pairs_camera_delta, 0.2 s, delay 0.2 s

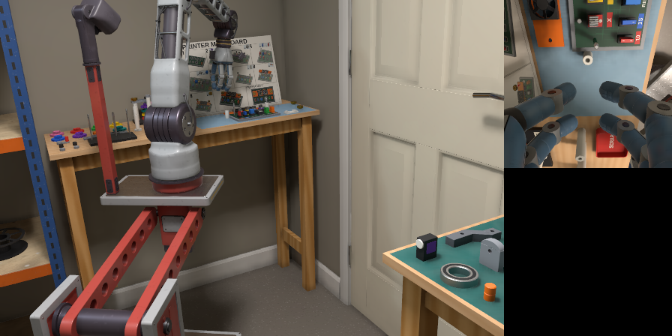R -122 -319 1896, -8 96 26, 42 27 -87, 22, tips 18 -19 147, 18 19 147, -18 19 147, -18 -19 147. Base. Camera 1272, -6 -95 -32

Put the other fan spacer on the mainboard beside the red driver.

position x=+4 y=+62 z=+21 rotation rx=-0.1 ry=+0.0 rz=+0.1 thumb thumb_x=+0 thumb_y=-1 thumb_z=+0 index index_x=+0 index_y=+0 index_z=+0 middle middle_x=+0 middle_y=+0 middle_z=+0 ring ring_x=+0 ring_y=+0 ring_z=+0 | base forward=+0 left=+0 turn_left=+0.0
